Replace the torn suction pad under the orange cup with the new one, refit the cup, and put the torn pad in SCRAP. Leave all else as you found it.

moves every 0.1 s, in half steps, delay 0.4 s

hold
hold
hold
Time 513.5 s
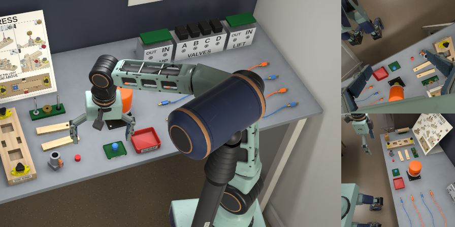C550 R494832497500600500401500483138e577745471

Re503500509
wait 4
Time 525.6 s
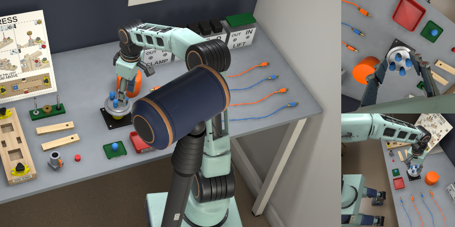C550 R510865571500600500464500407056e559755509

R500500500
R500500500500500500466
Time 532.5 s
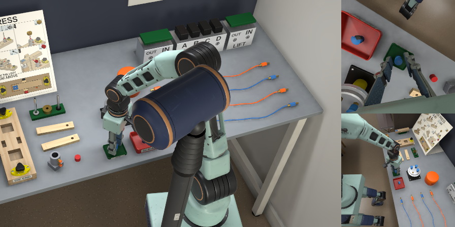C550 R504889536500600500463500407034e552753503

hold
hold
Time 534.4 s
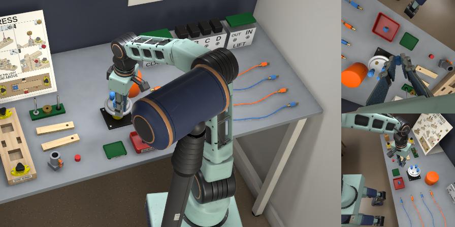C550 R506857552500600500463500407016e561748495

R504500519
R501500504
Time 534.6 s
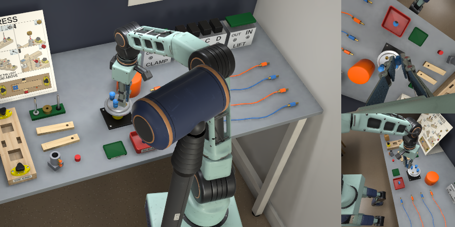C550 R508857562500600499463500407016e560751502

hold
hold
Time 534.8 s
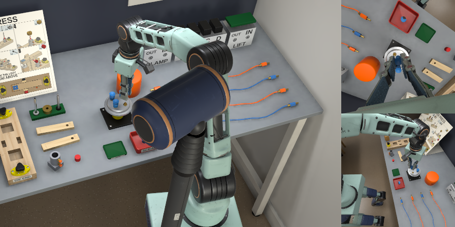C550 R509857569500600499463500407016e559753506

R500512500
R500524500
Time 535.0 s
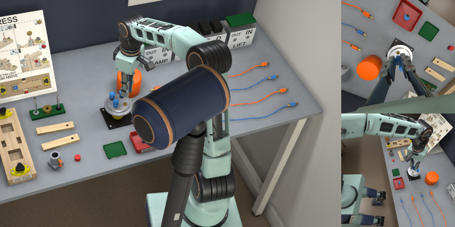C550 R510858571500600500463500407016e559754507

R500534500
R500536500
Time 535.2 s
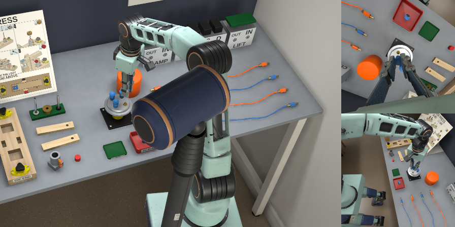C550 R510857571500600500463500407016e559753507

R500530500
R500524500
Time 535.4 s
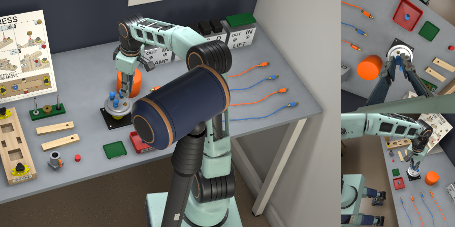C550 R510858571500600500463500407016e559754507

R500522500
R500520500
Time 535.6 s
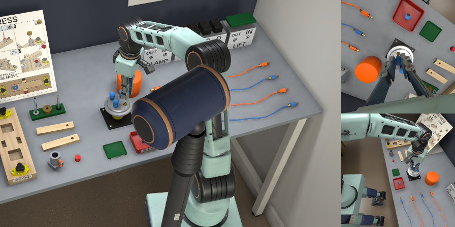C550 R510862571501600500463500407016e558754509

R500522500
R500522500
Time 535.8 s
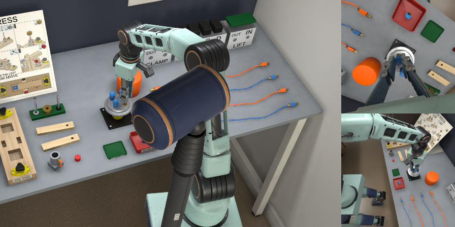C550 R510866571500600500463500407016e558755510

R500524500
hold
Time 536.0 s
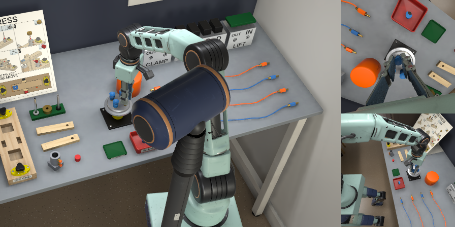C550 R510868571500600500463500407017e557756511

hold
R500510500
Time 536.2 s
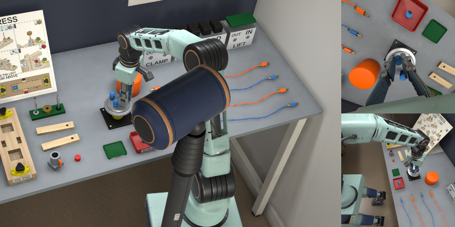C550 R510869571500600501463501407018e557756511

R500498500
R500496500
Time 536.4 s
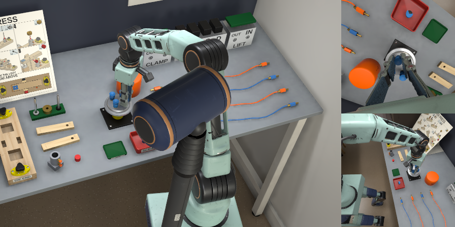C550 R510870571500600501463501407018e557756511

hold
hold
R500496500499500501514
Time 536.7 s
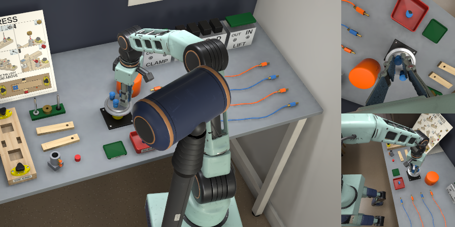C550 R510870571500600501463501407018e557756511

hold
hold
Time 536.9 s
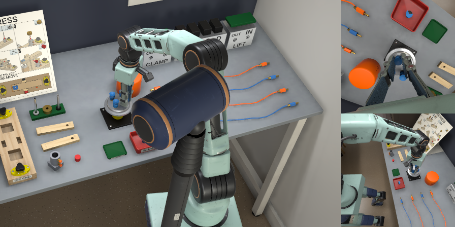C550 R510870571500600501463501407018e557756511

hold
R500492500
R500474500
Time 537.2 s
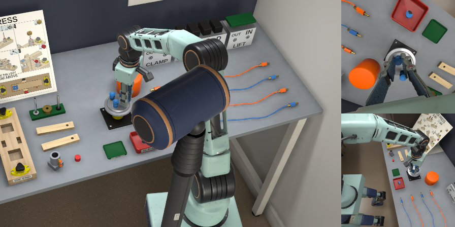C550 R510869571500600500463500407020e557756511

R500456506
R499440520
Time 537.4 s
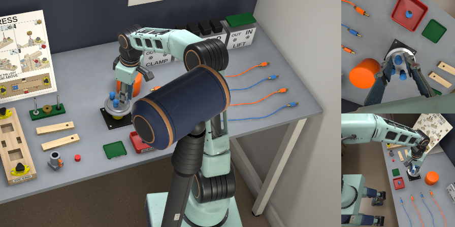C550 R510869571500600500463500407033e557756511

R501450545
R504478575
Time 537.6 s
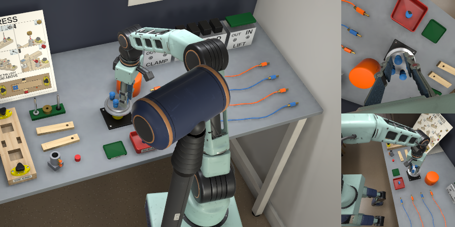C550 R510868571500600500463500407033e558756511

R505502594499500499540e493544569
R503510598500500500540
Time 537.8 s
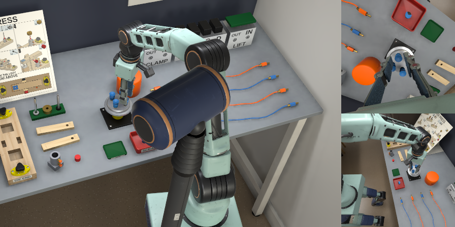C550 R510863572500600500463500407033e558755509

R502514596501500501540
R502524593501500501540
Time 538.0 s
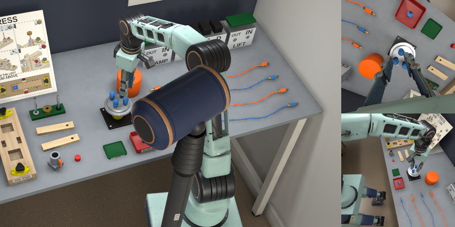C550 R510857576500600500463500407033e558755510

R503542574501500499540
R503556544503500500540
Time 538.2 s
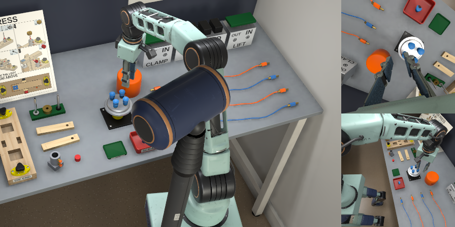C550 R510857587500600499463500407033e558760518

R499556520503500500540
R501542507503500500531
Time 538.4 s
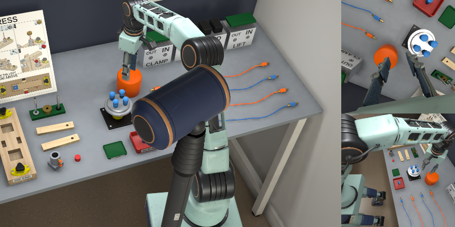C550 R511858597500600499463499407053e556766526

R499526501
R500512500
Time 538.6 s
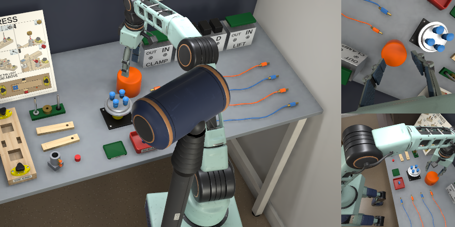C550 R511862606500600499463499407081e554773532

hold
hold
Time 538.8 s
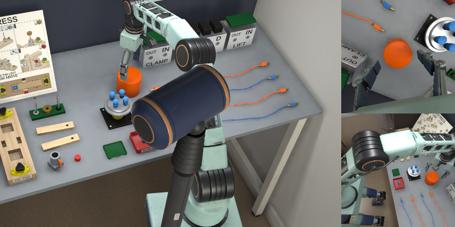C550 R511869608500600499463499407109e554777535

R500512500500500500486
R500526500
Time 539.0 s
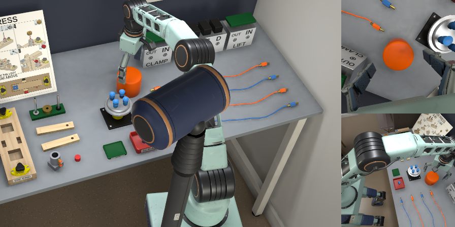C550 R511872609500600500463500407126e553777536

R500538500
R500540500
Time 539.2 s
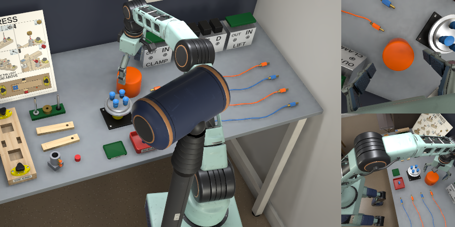C550 R511872609500600500463500407126e553777536

R500534497
R499522499
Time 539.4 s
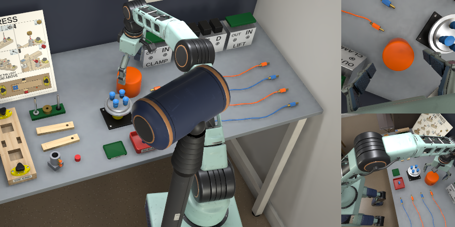C550 R511873609500600500463500407125e553778536

R500510500
hold
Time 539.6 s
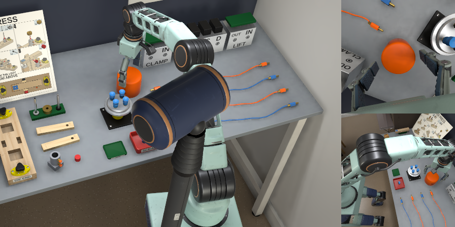C550 R511877609500600500463500407112e553779537

hold
R500500500500500500460
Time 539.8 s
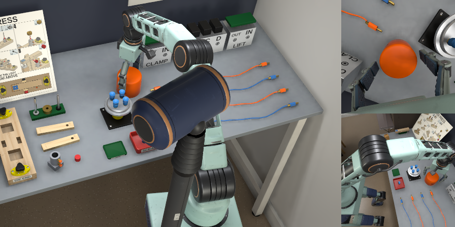C550 R511881608500600500463500407112e553780538

R500500500500500500460
R500500500500500500460
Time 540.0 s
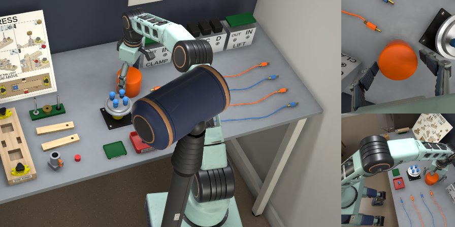C550 R511883608500600500463500407112e553780538

R499500501500500500460
R499500501500500500460
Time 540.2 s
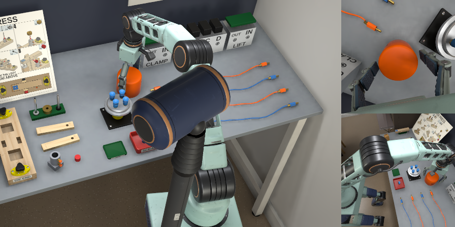C550 R511883608500600500463500407112e553780538

R500500500500500500490
R500500500500500500490
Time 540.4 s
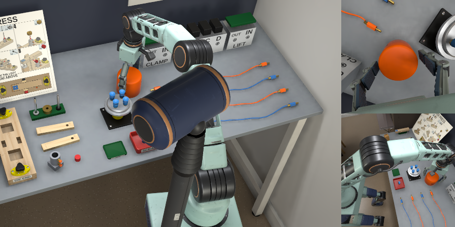C550 R511883608500600500463500407103e553780538

R500500500500500500490
hold
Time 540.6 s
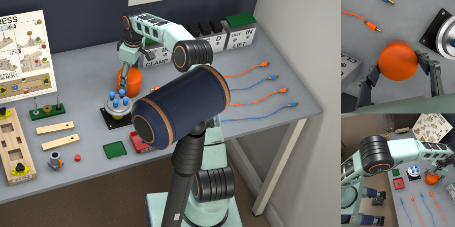C550 R511883608500600500463500407089e553781538

hold
hold
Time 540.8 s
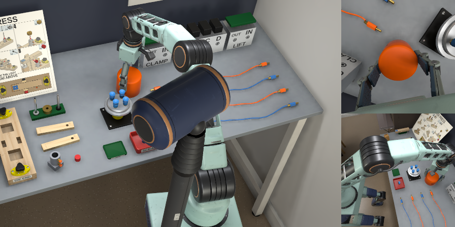C550 R511883609500600500463500407088e553781538

hold
R500478500
R500454500
R500428500
R501410499
R500396497
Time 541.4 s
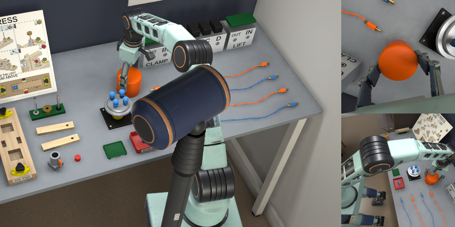C550 R511883608500600500463500407088e553781538

R499396490
R492418461
